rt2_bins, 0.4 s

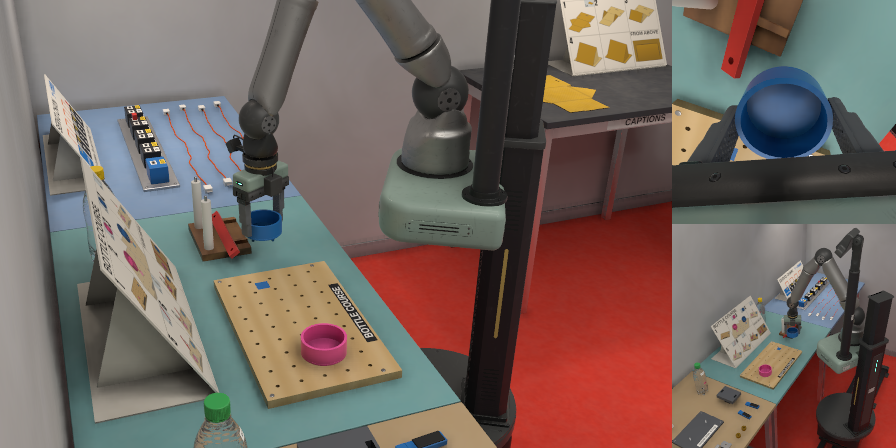R 371 214 806, 0 -1 -100, -53 -85 1, 77. Base. Camera -13 1596 1546, 15 -88 -46, -98 -17 1

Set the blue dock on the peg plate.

0 109 205 121 129 128 176 100 128 128 128
